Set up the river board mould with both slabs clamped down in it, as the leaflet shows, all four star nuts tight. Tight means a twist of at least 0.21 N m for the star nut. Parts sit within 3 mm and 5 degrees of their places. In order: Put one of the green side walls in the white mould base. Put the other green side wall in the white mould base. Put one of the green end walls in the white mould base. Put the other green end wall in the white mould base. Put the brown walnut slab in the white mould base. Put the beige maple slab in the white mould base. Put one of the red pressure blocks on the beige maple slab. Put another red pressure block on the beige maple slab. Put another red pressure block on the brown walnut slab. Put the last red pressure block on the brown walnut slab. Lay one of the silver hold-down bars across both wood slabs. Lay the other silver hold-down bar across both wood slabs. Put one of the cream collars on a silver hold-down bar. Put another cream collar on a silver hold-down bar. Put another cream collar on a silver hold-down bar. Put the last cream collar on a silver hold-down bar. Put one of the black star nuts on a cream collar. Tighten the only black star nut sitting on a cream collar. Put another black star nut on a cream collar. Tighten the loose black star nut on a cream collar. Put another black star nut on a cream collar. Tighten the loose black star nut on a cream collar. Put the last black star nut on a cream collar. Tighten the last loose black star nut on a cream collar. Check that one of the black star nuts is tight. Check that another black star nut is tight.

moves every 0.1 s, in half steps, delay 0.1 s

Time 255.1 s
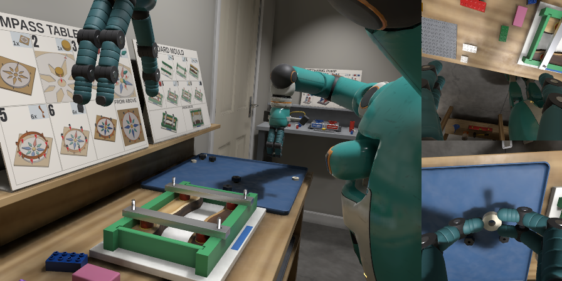C511 R551558500499600499464499407016t500482629i512515631m488514631e605510551 L477505352500600500521500598126t500575645i512426647m488426647e526481307

R436498445e395508475
R432500442e399500469
R432500438e405490463
R433498440e416486460
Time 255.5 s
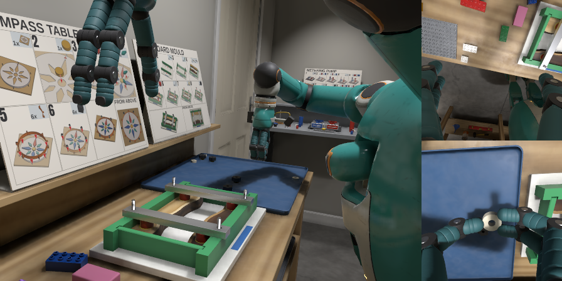C511 R537558487500600500463500407016t500482629i512515631m488514631e581516545 L477505352500600500521500598126t500575645i512426647m488426647e526481307

R432498442
R434496442e426488452
R436496441
R434496442
